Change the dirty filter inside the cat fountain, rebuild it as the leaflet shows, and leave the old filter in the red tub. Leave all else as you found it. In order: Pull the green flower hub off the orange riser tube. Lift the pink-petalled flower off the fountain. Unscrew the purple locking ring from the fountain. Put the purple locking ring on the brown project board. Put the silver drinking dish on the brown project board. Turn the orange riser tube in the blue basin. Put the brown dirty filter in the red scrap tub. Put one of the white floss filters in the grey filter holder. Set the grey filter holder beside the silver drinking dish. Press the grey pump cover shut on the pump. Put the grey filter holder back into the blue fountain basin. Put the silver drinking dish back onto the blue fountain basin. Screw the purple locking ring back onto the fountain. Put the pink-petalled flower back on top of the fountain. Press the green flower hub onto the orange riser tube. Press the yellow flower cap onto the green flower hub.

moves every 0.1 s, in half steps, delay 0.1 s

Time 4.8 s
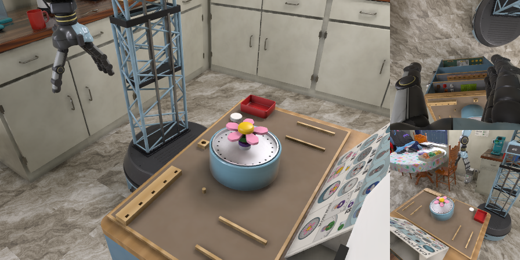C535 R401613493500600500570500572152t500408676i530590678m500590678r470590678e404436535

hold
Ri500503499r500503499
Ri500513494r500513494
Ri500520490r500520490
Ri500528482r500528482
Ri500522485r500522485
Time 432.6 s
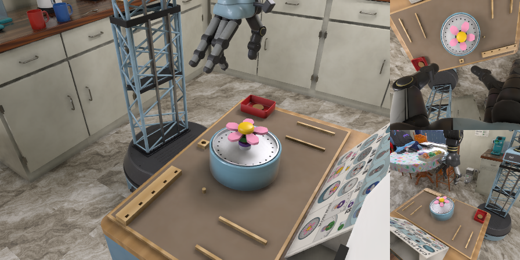C535 R523582451503600495420499441077t500449676i530624657m500549678r470622659e431466511

R472472530500498498500t500495500m500504500
R470476529500498498500t500498500m500501500
R471480527498500498500t500495500m500504500
R475482526t500499500m500501500
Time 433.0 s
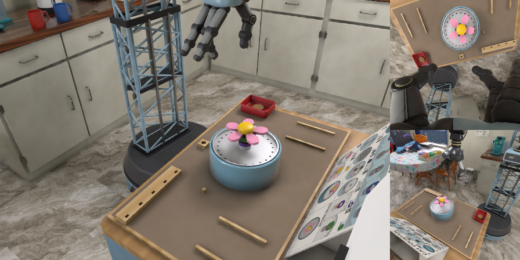C535 R517577457505600494420500440083t500446676i530624657m500552678r470622659e424461517

R477486526500500498500t500496500m500505500
R480488523t500493500m500507500
R485494514t500490500m500510500
Rt500488500m500511500
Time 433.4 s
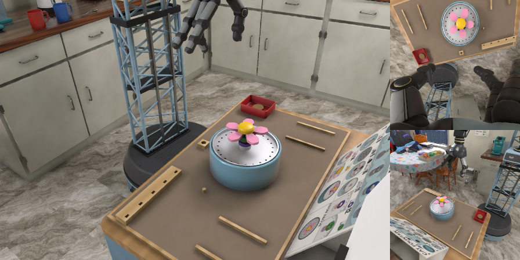C535 R513574461506600494420501440096t500440676i530624657m500559678r470622659e420457521

Rt500488500m500512500
Rt500487500m500512500
R500500500t500488500m500512500
Rt500488500m500511500
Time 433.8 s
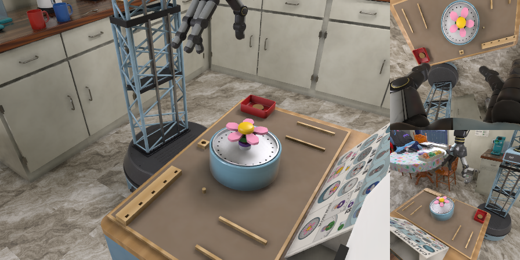C535 R513574461506600494420501440124t500426676i530624657m500573678r470622659e420457521

Rt500489500m500511499
Rt500486500m500511500
Rt500490501m500511500
hold
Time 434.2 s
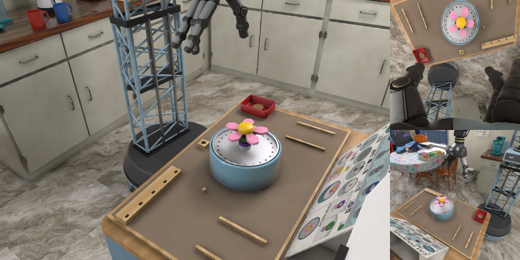C535 R513574461506600494420501440152t500411676i530624657m500588678r470622659e420458521

Rt500496500
Rt500498499
hold
hold
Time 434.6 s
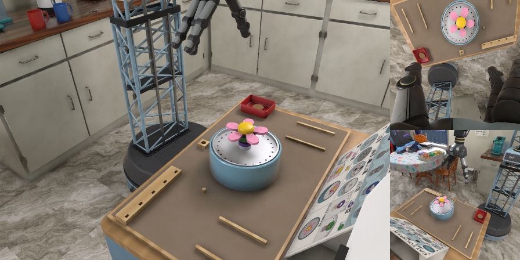C535 R513574461505600494420501440152t500408676i530624657m500591678r470622659e420458521

hold
hold
hold
hold
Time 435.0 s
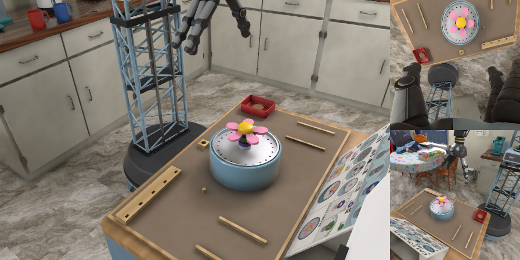C535 R513574461506600494420501440152t500407676i530624657m500591678r470622659e420458521

hold
hold
hold
hold
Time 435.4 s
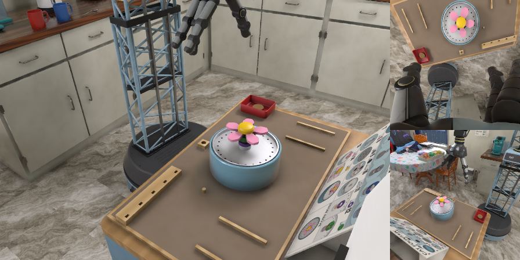C535 R513574461505600494420501440152t500407676i530624657m500591678r470622659e420458521

done
